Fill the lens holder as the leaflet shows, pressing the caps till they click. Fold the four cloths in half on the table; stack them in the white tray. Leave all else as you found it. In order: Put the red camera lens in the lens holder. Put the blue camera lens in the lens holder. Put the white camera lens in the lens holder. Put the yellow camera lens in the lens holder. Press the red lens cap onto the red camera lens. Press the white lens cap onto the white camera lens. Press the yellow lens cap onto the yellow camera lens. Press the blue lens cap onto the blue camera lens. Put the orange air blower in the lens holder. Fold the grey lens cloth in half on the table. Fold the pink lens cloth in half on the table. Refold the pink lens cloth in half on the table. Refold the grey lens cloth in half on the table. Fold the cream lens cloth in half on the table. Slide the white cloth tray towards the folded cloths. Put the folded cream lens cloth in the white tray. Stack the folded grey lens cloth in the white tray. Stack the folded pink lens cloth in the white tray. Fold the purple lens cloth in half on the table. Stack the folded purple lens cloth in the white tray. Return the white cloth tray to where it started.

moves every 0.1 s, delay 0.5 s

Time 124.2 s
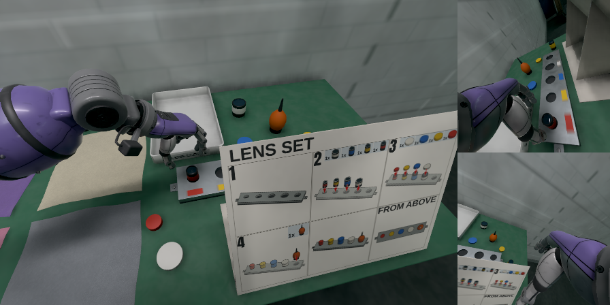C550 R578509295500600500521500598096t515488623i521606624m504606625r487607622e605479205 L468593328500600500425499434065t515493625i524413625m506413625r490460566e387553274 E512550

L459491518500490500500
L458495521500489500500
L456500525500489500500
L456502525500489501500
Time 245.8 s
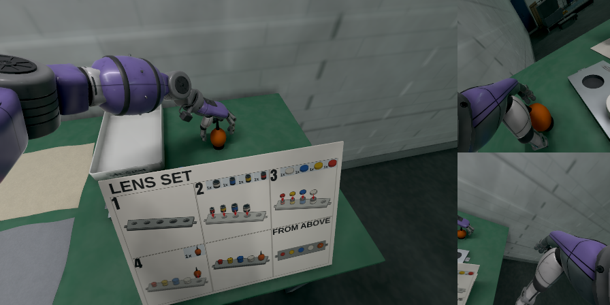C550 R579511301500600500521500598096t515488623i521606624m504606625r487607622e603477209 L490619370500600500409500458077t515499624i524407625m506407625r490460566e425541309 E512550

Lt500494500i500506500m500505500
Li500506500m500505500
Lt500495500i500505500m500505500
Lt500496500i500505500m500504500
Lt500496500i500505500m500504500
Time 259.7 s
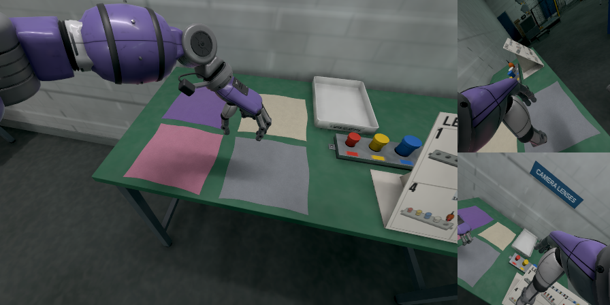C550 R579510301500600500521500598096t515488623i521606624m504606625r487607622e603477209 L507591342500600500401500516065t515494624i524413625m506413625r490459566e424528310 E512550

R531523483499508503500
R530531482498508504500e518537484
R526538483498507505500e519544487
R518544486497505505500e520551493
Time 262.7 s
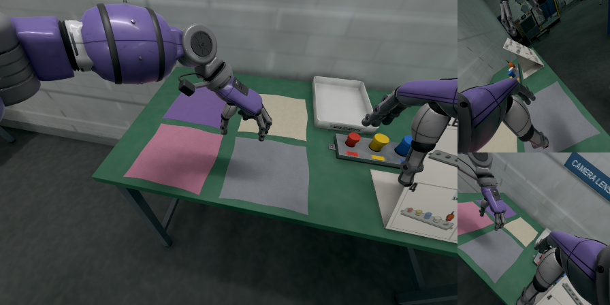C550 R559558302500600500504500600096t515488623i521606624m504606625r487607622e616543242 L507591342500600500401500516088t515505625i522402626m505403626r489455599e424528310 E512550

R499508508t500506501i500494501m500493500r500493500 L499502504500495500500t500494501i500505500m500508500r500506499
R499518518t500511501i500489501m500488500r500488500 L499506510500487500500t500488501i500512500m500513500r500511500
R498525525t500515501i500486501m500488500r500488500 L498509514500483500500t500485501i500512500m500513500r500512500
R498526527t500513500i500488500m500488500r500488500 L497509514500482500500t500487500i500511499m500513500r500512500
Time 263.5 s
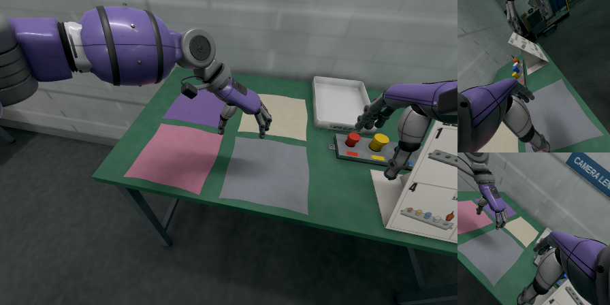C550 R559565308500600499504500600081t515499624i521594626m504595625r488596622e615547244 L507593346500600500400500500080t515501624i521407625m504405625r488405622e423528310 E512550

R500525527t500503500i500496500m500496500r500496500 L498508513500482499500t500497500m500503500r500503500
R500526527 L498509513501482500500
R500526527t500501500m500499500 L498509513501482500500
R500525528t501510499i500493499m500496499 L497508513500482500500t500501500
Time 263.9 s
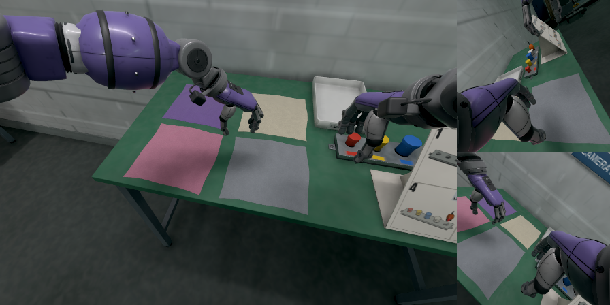C550 R559576320500600499504501600052t515513624i521580626m504581625r488581622e611553249 L505597352500600500404500473051t515487624i521421625m504420625r488420622e423525310 E512550

R499526528t499500500i500499500m500499500 L496509514500482500500t500498500i500501500e506501502
R499526527t499500500i500501500 L497509514500482500500t501492499i500504500m500502500e505506502
R498528527t499497500 L497510513500481500500t500499500i500500501m500500501e507506503
R498528527t500499500i500502500m500501500 L498509513501482500500i500499500m500500501
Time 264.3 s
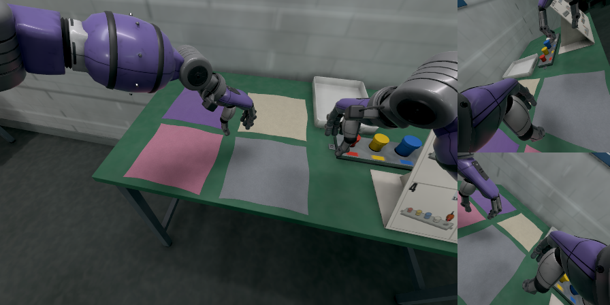C550 R559587332500600499504501600046t515516624i521576626m504577625r488578622e606559253 L505600357500600500414500449046t515484624i521423625m504423625r488422622e426521310 E512550

R498527523501501500500e486507511 L501512511501484500500m500499500
R499524518 L504516509501487500500
R499523515502502500500 L506521506500489500500
R498524513 L507522505500490500500
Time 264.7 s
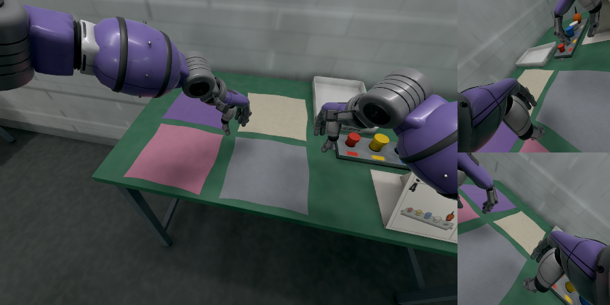C550 R558598344500600499504501600043t515517624i521576625m504576625r488577622e600563258 L503604363500600500431500428040t515480624i521426625m504424625r488422622e429522311 E512550

R498524513 L508521505501490499500
R498523513501501500500 L508521505501490499500
R499523513 L508522505501490500500
R500524513501501500500 L507521505501491500500e518516501
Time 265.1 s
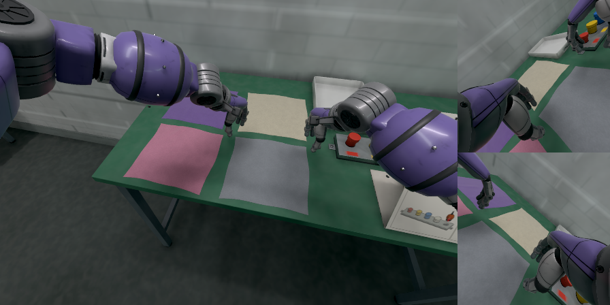C550 R557611353500600500506500600044t515517624i521576625m504577625r488577622e594566262 L505612367500600500448500414045t515483624i521424625m504423625r488422622e433528313 E512550

R500518509501501500500 L505516504501493500500
R500507504
L500501500
hold
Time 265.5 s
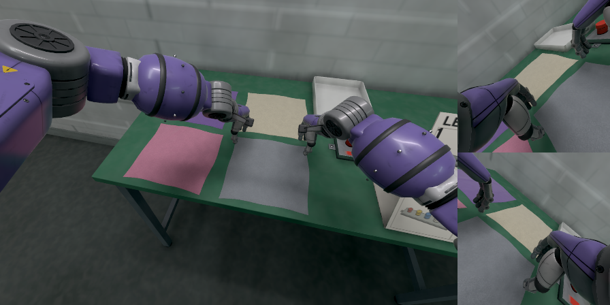C550 R557620358500600501506499600044t515517624i521576625m504577625r488577622e589570265 L508620369501600501460501408045t515483624i521424625m504423625r488422622e440536313 E512550

hold
hold
R500503499 L501503499
R500507497 L501507499
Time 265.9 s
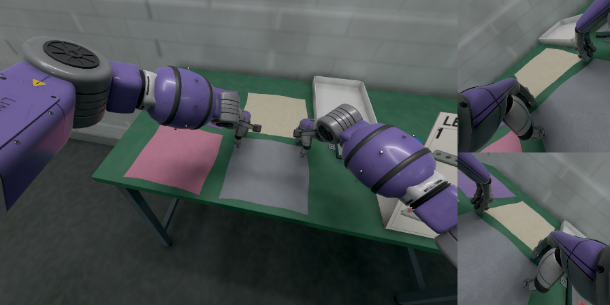C550 R557624360500600501507499600044t515517624i521576625m504577625r488577622e586571266 L509624370501600502466502406045t515483624i521424625m504423625r488422622e443539313 E512550

R500509497 L501509499
R500509498 L500508499
R500508499 L500507499
R500506500 L500507500
R500506500 L500506500
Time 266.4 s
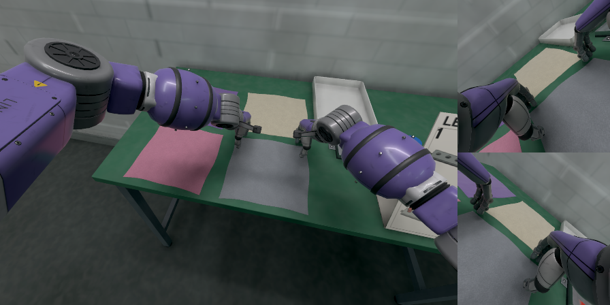C550 R557626360500600502507498600044t515517624i521576625m504577625r488577622e586572266 L509626370501600502466502406045t515483624i521424625m504423625r488422622e444540313 E512550

R500505500 L500505500
R500503499
hold
R500502500
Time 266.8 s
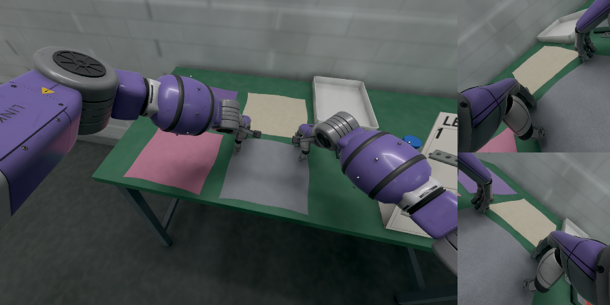C550 R557629359500600502507498600044t515517624i521576625m504577625r488577622e585573265 L509629369500600502466502406045t515483624i521424625m504423625r488422622e445543313 E512550

hold
Rt501503500i500497500m500497500r500497500 Lt500497500i500502500m500503500r500503500
Rt501505500i500495500m500495500r500495500 Lt500495500i500505500m500505500r500505500
Ri500495500r500495500 L500502501m500505500r500505500
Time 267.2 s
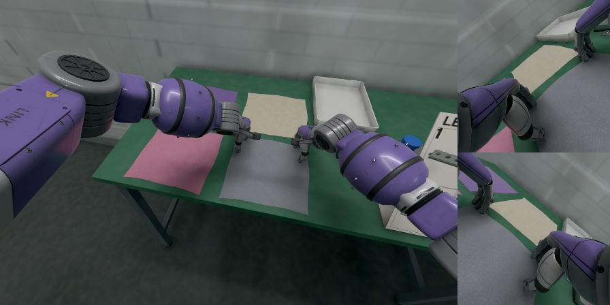C550 R557630359500600502507498600044t514517624i521576625m504577625r488577622e585574265 L509630369501600502466502406045t515483624i521424625m504423625r488422622e445543313 E512550

Ri500495500m500495500r500495500 Li500504500m500505500r500505500
Rt501505500i500495500m500495500r500495500 Lt501499500i500504500m500505500r500505500
Ri500495500m500495500r500495500 Lt501500500i500504500m500505500r500505500
Rt501505500i500495500m500495500r500495500 Li500504500m500505500r500505500
Rt501506500i500495500m500495500r500495500 Li500504500m500505500r500505500
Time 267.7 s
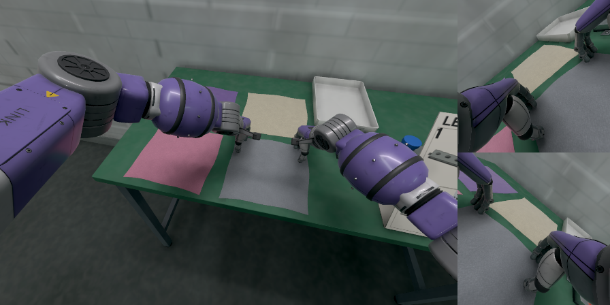C550 R557630359500600501507499600039t514518624i521572625m504573625r488573622e585574266 L509630370501600502466502406039t514482624i521427625m504427625r488427622e445543313 E512550

Rt501507500i500495500m500495500r500495500 Lt500499500i500504500m500505500r500505500
Rt501508500i500495500m500495500r500495500 Li500504500m500505500r500505500
Rt501509499i500495500m500495500r500495500 Li500504500m500505500r500505500
Rt501504499i500495500m500495500r500495500 Li500504500m500505500r500505500
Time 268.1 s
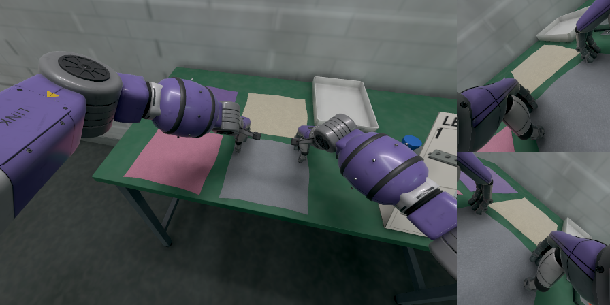C550 R557630359500600501507499600033t514519625i521566625m504567625r488567622e585574266 L509630370501600502466502406035t515482624i521432625m504433625r488433622e445543313 E512550

Ri500494500m500495500r500495500 Li500504500m500505500r500505500
Ri500494500m500495500r500495500 Li500505500m500505500r500505500
Ri500494500m500495500r500494500 Li500505500m500505500r500505500
Ri500493499m500495500r500494500 Li500505500m500505500r500505500
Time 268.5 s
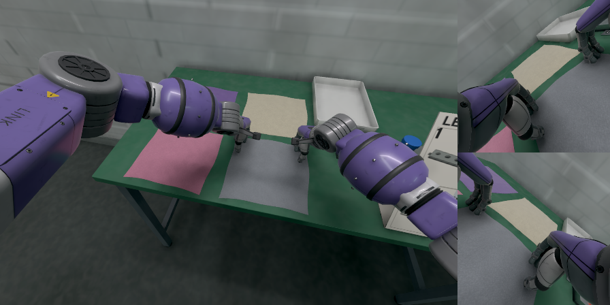C550 R557630359500600501507499600025t514520625i521560626m504561625r488561622e585573266 L509630370501600502466502406029t515482624i521437625m504439625r488439622e445543313 E512550

Ri500493498m500495500r500494500 Li500505500m500505500r500505500
Ri500493498m500495500r500494500 Li500505500m500506500r500506500
Rt500503500i500497499 Li500505500m500506500r500505500
Rt501508499m500499499 Li500505499m500505499
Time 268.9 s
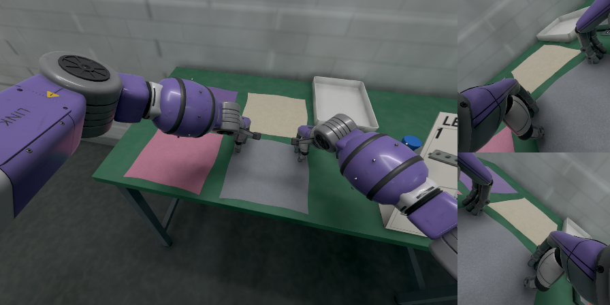C550 R557630359500600502507498600018t515522624i521555626m504555625r488555622e585573265 L509630370501600502466502406024t515482624i521442625m504445626r488445622e445543313 E512550

Rt501512498i499497499m500497498 Li500506499m500502499
Rt501513498i499495498m500496498 Lt501490499i500503499m500503498
Lt501485498i500503499m500503498
Lt501484498i499504499m500504499
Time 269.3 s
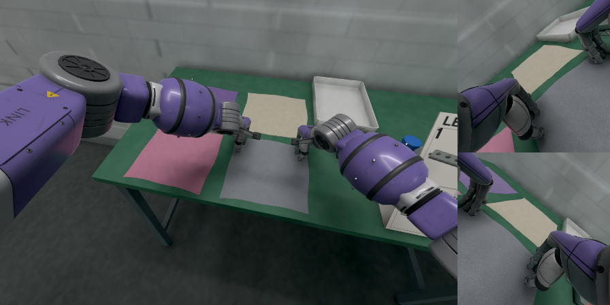C550 R557630360500600502507498600010t515523624i521547624m504550626r487548622e585574265 L509630370501600502466502406018t515482624i521448626m504450626r488451622e445543313 E512550

Rt500506499i500496499m500498500 Lt501487498i499504498
Lt501492499i500504499
Rt501506498 Lt500494499i500504499
R501500500t501508498m500499500 L500499500
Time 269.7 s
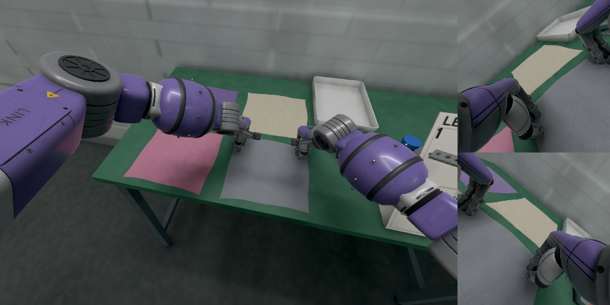C550 R557630359500600502507498600000t515533623i520544623m504546624r488547622e585574265 L509630370501600502466502406008t515476624i521453624m504454624r488453622e445543313 E512550

R501497500 L500496500t500494499
R500494500 L500493500
R500492500 L500492500
R500492500 L500492500
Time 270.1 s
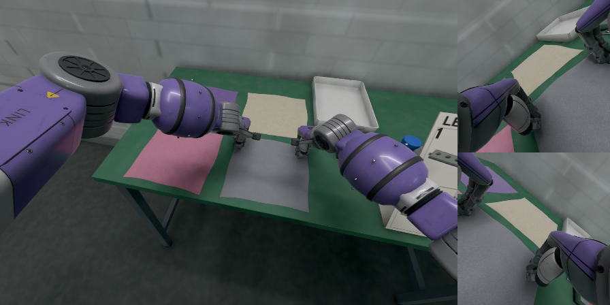C550 R557630359500600502507498600000t515534623i521543623m504545624r488547622e585574265 L509630370501600502466502406000t515466623i521456624m504456624r488453622e445544313 E512550

R500492501 L500492500
R499493500 L500494500t501494498i500499500m500496499r500496500
Ri500501500m500503500r500504500
R500499500 L501499499m500497500
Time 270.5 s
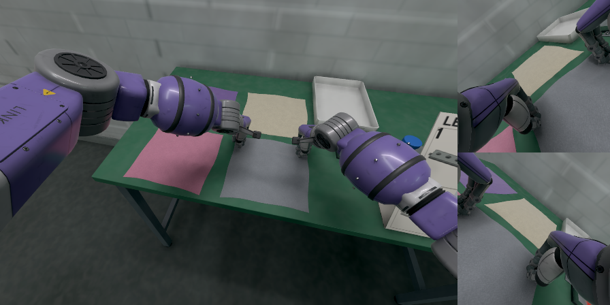C550 R557628359500600502507498600000t515535623i521544623m504544624r488547622e585573265 L509628369500600502466502406000t515466623i521456623m504456624r488453622e444542313 E512550

Rt501507498
hold
hold
R499494497504500500500 L499496497503500499500
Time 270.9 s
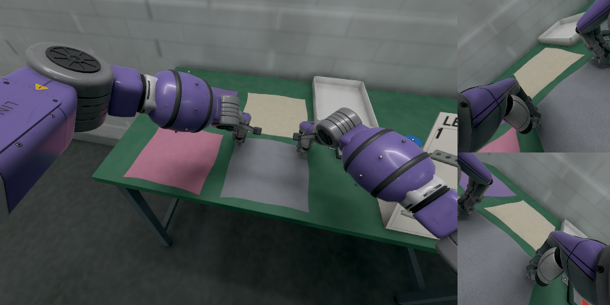C550 R557626359500600502507498600000t515535623i521544623m504545624r488549622e586572265 L509626370501600502466502406000t515465623i521455624m504453623r488449622e443541313 E512550

R498489494508500500500e512501488 L498491494507500497500e486496499
R498487491510500500500 L497487492509500497500
R498487491509500499500 L498487492509500497500
R498488492509500499500 L499487492509500497500
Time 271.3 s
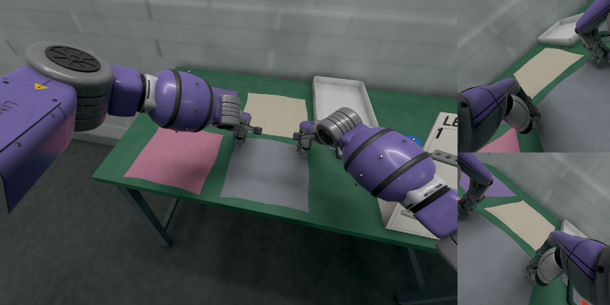C550 R557625359500600502507498600000t515535623i521545624m504547624r488551622e586572265 L509625369501600502466502406000t515465623i521455624m504453624r488449622e443540313 E512550

R498489493509500499500 L499487492509500497500
R498490490510500500500 L498489490509500496500
R497490488511500500500 L497491489510500496500
R497491486511500499500 L497491488511500496500
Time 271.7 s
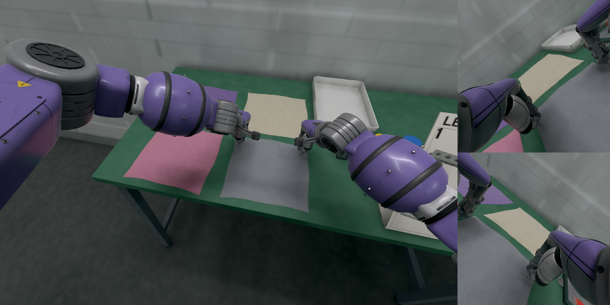C550 R556619356501599516507484598000t515535623i521545624m504547624r488551622e591573260 L509620367505599515466516407000t515465623i521455624m504453624r488449622e437540313 E512550

R497490487512500499500 L497490487511500496500
R497491487512500499500 L497491487511500496500e488507495
R497491487512500499500 L496492486511500496500e489507495
R497493485512500499500 L496494485511500496500
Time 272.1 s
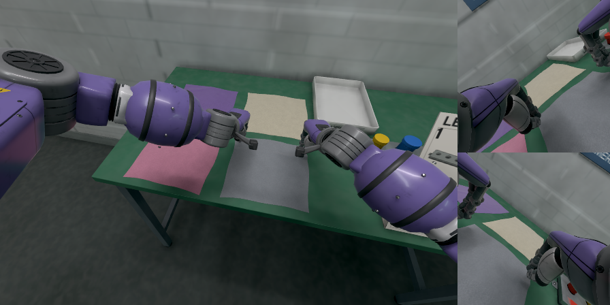C550 R555615353502596529507471595000t515535623i521545624m504547624r488551622e594576252 L508615363510596528467529410000t515465623i521455624m504453624r488449622e430542311 E512550

R497495482513500499500e501509475 L496496483512500496500
R497497481514500499500e499511473 L496497481513500495500
R497497483513500499500e497511474 L496497482513500495500
R497499489508500500500e497508484 L498500489508500497500
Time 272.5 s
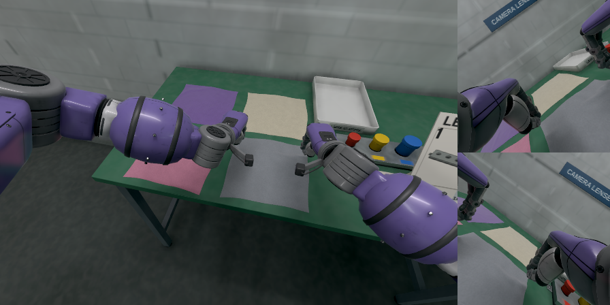C550 R554610348503589546507454589000t515535623i521545624m504547624r488551622e596580243 L507610358516589543469546416000t515465623i521455624m504453624r488449622e424545308 E512550

L500500496
hold
hold
R500500500
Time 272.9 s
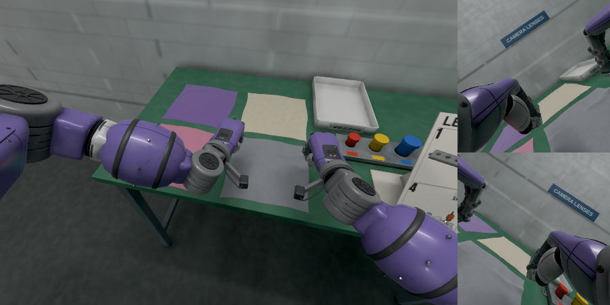C550 R553608341504578562506438578000t515535623i521545624m504547624r488551622e596585232 L505608351521578558473562426000t515465623i521455624m504453624r488449622e421552305 E512550

hold
R501501502499501500500i500501500m500501500 L500501502499500501500i500499500m500499500
R502506509493501500500t501502500i501509503m500506501r500505500 L502506509493499503500t501499500i500491503m500494501r499495500
R503510517486502501500t500493501i501516503m500515501r499515501 L503510516487498504500t500507501i501483503m500485501r499488500
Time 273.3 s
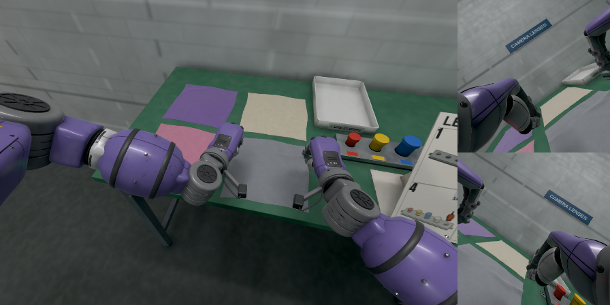C550 R552608340504577564506436576000t515535623i521545624m504547624r488551622e596585231 L505608350522576561474564428000t515465623i521455624m504453624r488449622e421553305 E512550

R505511521483502502500t500487501i501523502m500517501r500518500 L504511520484498505500t500512501i501476502m500481501r500484500
R505512521482502502500t500487501i500520500m500518501r500512499 L504512520483498505500t500513501i500480499m500485500r501489499e514484510
R504512520482502502500r501509499 L505511520483498505500m500489501r500490500
R505512521482502502500i499506499 L505511520483498506500m500494500r500494500
R505512521483502502500 L505512521483498506500i500498500
R504512519483502502500r500501500 L504513521484498505500r500498500
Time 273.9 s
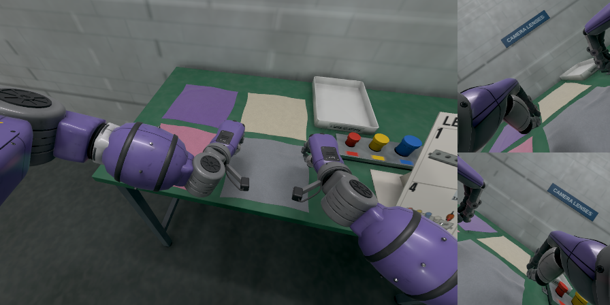C550 R553611344505585553509447584007t515533624i522554626m504557625r487560623e595583240 L506611355517584551473553420008t515467623i521445626m504443625r487441622e424550307 E512550

R503513516485502502500 L504514517486498504500
R502515513488501501500 L503515513488499503500
R502517512490500501500 L502516511489500503500
R502515511491500501500 L502515510491500503500e522499502
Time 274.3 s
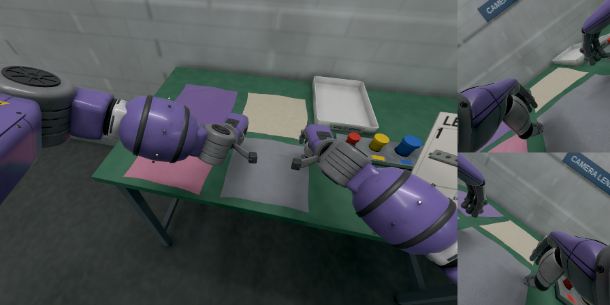C550 R555617352503596529512471595033t515523624i521571625m504571626r488572622e592578253 L508617362509596528472530409034t515478624i521429625m504429625r487429622e432544311 E512550

R501509507494500501500 L502509506494500502500
R501503503
hold
hold
